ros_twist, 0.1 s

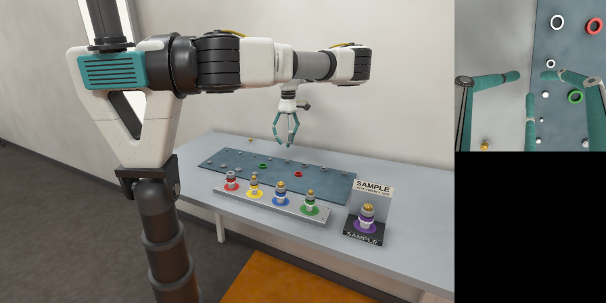R 560 -374 89, -1 1 -100, -65 76 2, 38, tips 0 -26 200, 22 12 199, -22 13 200. Base. Camera -524 -319 561, 89 18 -42, 16 -98 -8

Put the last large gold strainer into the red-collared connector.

twist: {linear: {x: 0.177, y: -0.015, z: -0.026}, angular: {x: -0.01, y: -0.03, z: -0.35}}
gripper: {position: 0.038}
thumb: {thumb_x: 0.000, thumb_y: 0.000, thumb_z: 0.000}
index: {index_x: 0.000, index_y: 0.000, index_z: 0.000}
middle: {middle_x: 0.000, middle_y: 0.000, middle_z: 0.000}
cmd_vel: {linear: {x: 0.000, y: 0.000}, angular: {z: 0.00}}
